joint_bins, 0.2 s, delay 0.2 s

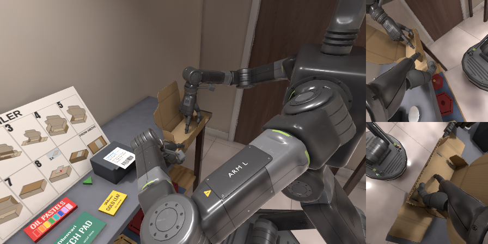R joints 59 28 -60 93 64 -97 -32, 449 -142 838, -3 -52 -85, 5 85 -52, 4, tips 57 74 93, 27 145 95, 5 40 64, -10 37 59, -24 37 54. L joints 53 58 -70 105 98 -54 -52, 395 176 809, 0 -5 -100, -9 99 -5, 3, tips 55 -74 95, 27 -144 96, 5 -40 64, -10 -38 59, -21 -37 54. Torso joints 284. Base. Camera 97 631 1364, 40 -74 -55, -88 -48 1

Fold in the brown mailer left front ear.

128 128 128 128 128 128 128 0 127 128 129 128 126 130 128 128 128 128 128 128 128 128 128 130 122 128 124 126 127 131 4 128 128 128 128 127 127 128 128 128 128 128 128 128 128 128 128 128 128 128
